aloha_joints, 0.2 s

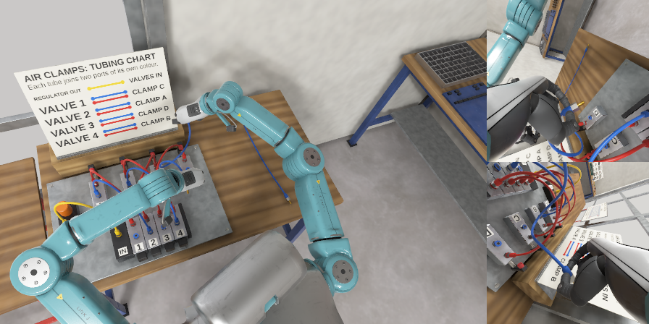R joints 110 17 -76 55 -85 64 124, 699 -70 257, 50 -9 -86, 12 99 -3, 2, tips 18 35 106, 19 58 107, 7 45 63. L joints 119 31 -82 110 90 -65 -10, 487 16 256, 44 9 -89, -7 100 7, 1, tips 18 -35 106, 20 -57 108, 7 -45 62. Torso joints 237. Base. Camera 77 136 1125, 41 -31 -86, -42 -90 12
[2.073, 0.535, -1.427, 1.928, 1.567, -1.129, -0.181, 0.01, 0.018, -0.035, 0.106, 0.020, -0.057, 0.108, 0.007, -0.045, 0.062, 1.922, 0.290, -1.328, 0.954, -1.478, 1.125, 2.167, 0.02, 0.018, 0.035, 0.106, 0.019, 0.058, 0.107, 0.007, 0.045, 0.063, 0.237, 0.000, 0.000, 0.000]

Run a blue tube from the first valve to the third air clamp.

[2.072, 0.535, -1.427, 1.927, 1.567, -1.128, -0.183, 0.00, 0.019, -0.044, 0.101, 0.021, -0.049, 0.103, 0.007, -0.045, 0.062, 1.922, 0.288, -1.328, 0.949, -1.477, 1.127, 2.165, 0.01, 0.019, 0.043, 0.102, 0.020, 0.049, 0.101, 0.007, 0.045, 0.063, 0.237, -0.011, 0.059, -0.070]
